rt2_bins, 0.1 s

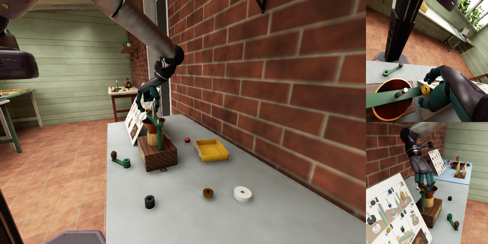R 464 -213 191, 0 -1 -100, -54 84 -1, 43, tips 15 17 124, 24 76 125, 7 76 126, -10 40 66, -21 39 60. Base. Camera 93 -791 348, 67 68 -31, 71 -71 -2

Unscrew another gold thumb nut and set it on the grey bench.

0 128 128 128 128 128 95 149 128 133 128 128 124 128 128 124 128 128 128 128 128 128 128 128 128 128
